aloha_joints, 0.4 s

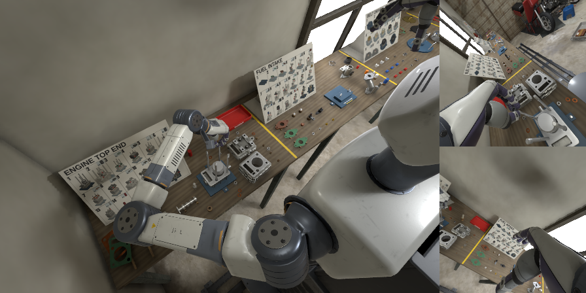R joints 51 121 4 122 126 -89 29, 275 -359 622, 0 0 -100, 100 0 0, 96, tips 15 -12 123, 21 106 124, 4 106 125, -13 107 122, -28 104 102. L joints 61 41 -66 104 92 -69 -38, 477 75 235, 0 0 -100, 5 100 0, 3, tips 16 -37 125, 24 -53 125, 7 -57 126, -10 -42 57, -22 -42 52. Torso joints 829. Base. Camera 87 344 950, 44 -31 -84, -58 -82 0
[1.068, 0.718, -1.154, 1.821, 1.610, -1.200, -0.663, 0.03, 0.016, -0.037, 0.125, 0.024, -0.053, 0.125, 0.007, -0.057, 0.126, -0.010, -0.042, 0.057, -0.022, -0.042, 0.052, 0.885, 2.114, 0.078, 2.129, 2.196, -1.560, 0.509, 1.00, 0.015, -0.012, 0.123, 0.021, 0.106, 0.124, 0.004, 0.106, 0.125, -0.013, 0.107, 0.122, -0.028, 0.104, 0.102, 0.829, 0.000, 0.000, 0.000]

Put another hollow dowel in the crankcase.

[1.059, 0.716, -1.158, 1.815, 1.603, -1.193, -0.669, 0.00, 0.015, -0.044, 0.122, 0.023, -0.051, 0.124, 0.006, -0.051, 0.123, -0.010, -0.042, 0.057, -0.022, -0.042, 0.052, 0.884, 2.114, 0.078, 2.129, 2.196, -1.560, 0.509, 1.00, 0.015, -0.012, 0.123, 0.021, 0.106, 0.124, 0.004, 0.106, 0.125, -0.013, 0.107, 0.122, -0.028, 0.104, 0.102, 0.829, 0.000, 0.000, 0.000]
